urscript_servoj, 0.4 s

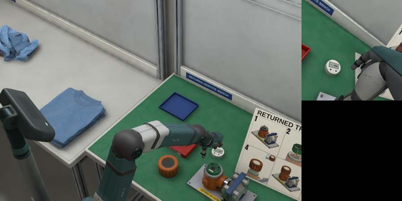R joints 8 15 113 15 5, 600 -60 117, 1 5 -100, 98 -21 0, 48, tips 15 3 124, 15 90 126, 6 43 74. Torso joints 611. Base. Camera -387 -685 1570, 51 49 -71, 66 -75 -5
servoj([0.1448, 0.2686, 1.9639, 0.2649, 0.0873])
rq_move(127)
set_thumb([0.015, 0.003, 0.124])
set_index([0.015, 0.090, 0.126])
set_middle([0.006, 0.043, 0.074])
set_torso([0.611])
set_base([0.000, 0.000, 0.0000])

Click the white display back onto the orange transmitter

servoj([0.0984, 0.5019, 1.7957, 0.2022, 0.0095])
set_thumb([0.015, 0.004, 0.124])
set_base([0.000, 0.000, -0.0003])
